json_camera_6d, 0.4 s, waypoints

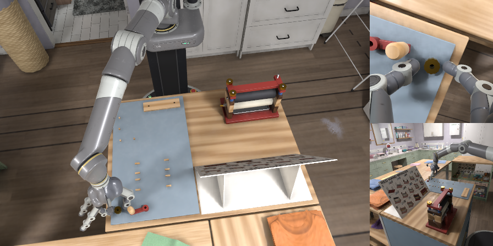R -250 315 1028, 13 71 69, -92 34 -17, 38, tips 0 -32 175, 30 125 157, 0 29 178, -30 124 157. Base. Camera 1055, -4 -54 -84
{"arm": {"position": [-0.250, 0.315, 1.028], "rotation": [0.358, 0.616, -0.702, -0.924, 0.341, -0.173], "gripper": 0.038, "thumb": [0.000, -0.032, 0.175], "index": [0.030, 0.125, 0.157], "middle": [0.000, 0.029, 0.178], "ring": [-0.030, 0.124, 0.157]}, "base": [0.000, 0.000, 0.000]}

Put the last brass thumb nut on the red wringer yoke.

{"arm": {"position": [-0.251, 0.315, 1.029], "rotation": [0.359, 0.617, -0.701, -0.924, 0.339, -0.175], "gripper": 0.016, "thumb": [0.000, -0.026, 0.176], "index": [0.030, 0.124, 0.157], "middle": [0.000, 0.023, 0.178], "ring": [-0.030, 0.124, 0.158]}, "base": [0.000, 0.000, 0.000]}
